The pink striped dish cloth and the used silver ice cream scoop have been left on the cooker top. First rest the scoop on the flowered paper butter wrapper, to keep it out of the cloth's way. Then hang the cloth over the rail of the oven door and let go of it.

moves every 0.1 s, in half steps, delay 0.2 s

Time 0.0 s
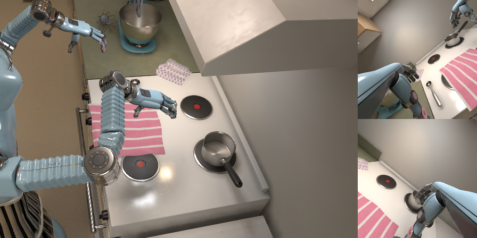C548 R520759485500600500597500526108t516523626i525655627m507655627r489656622l472656603e483728399 L447755560500600500403500474108t516477626i525345627m507345627r489344622l472344603e360764559

hold
R500504500 L500504500
R500516500e501504498 L500516500e504518501
R500532500e503514497 L501532498e510536501
R501546498e505526497 L503544500e510548501
R503552500e508532497 L503552500e508556499
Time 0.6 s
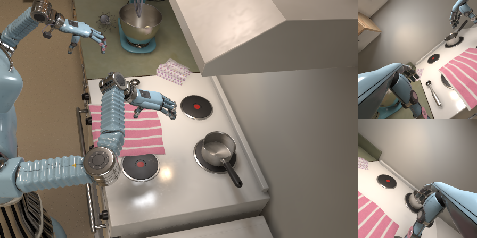C548 R520762485500600500597500526108t516523626i525655627m507655627r489656622l472656603e483728399 L446758560500600500403500474108t516477626i525345627m507345627r489344622l472344603e360766559

R501556498e510540498 L500554500e508558499
R500546500499500502500e510538501 L500546500499500502500e510552501
R498540499e510534501 L498540499e510544501
R498534499e508530499 L498534499e509538502
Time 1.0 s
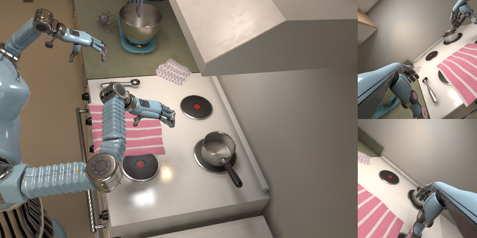C548 R521774485500600500597500526108t516523626i525655627m507655627r489656622l472656603e485735399 L447769560500600500403500474108t516477626i525345627m507345627r489344622l472344603e362778558

R500536500e511534499 L498536499e509542502
R500538500e511536499 L501538498e509544502
R500538500e511536499 L501538498e509546502
R498536499e511534499 L498538499e509546502
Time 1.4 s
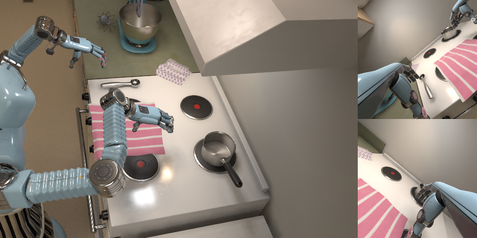C548 R521782485499600499597501526108t516523626i525655627m507655627r489656622l472656603e487743399 L447778560499600500403499474108t516477626i525345627m507345627r489344622l472344603e364787559

R497530497500500500500e511532499 L496532499e510542504
R497516497e507520498 L496516499501500498500e510528504
R497502497e502504501
R497496500501500498500
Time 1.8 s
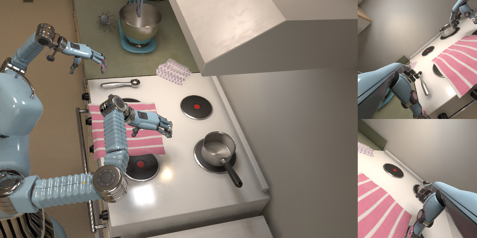C548 R520789485500600499597501526108t516523626i525655627m507655627r489656622l472656603e490750399 L447785560499600500403499474108t516477626i525345627m507345627r489344622l472344603e366797559

hold
hold
R501502498
R499500492 L503502500501498498500t500493501i500510500m500509500r500509500l500505503
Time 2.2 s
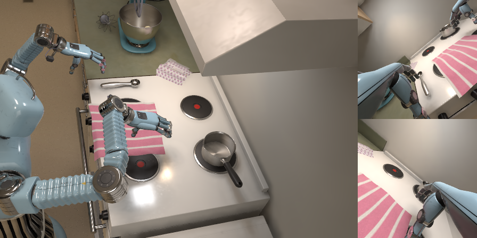C548 R520789485500600500597500526108t516523626i525655627m507655627r489656622l472656603e490751399 L446785560500600500403500474108t516477626i525345627m507345627r489344622l472344603e366799559

R501496477 L510504504502494494500t500491502i500512500m500512500r500512500l500509503
R503494457 L519506506506488490500t500489500i500512500m500512500r500512500l500510502
R504490434 L528508508509480484500t500490500i500512500m500512500r500512500l500512500
R504488419 L535512512511476481500t500488500i500512500m500512500r500512500l500511499
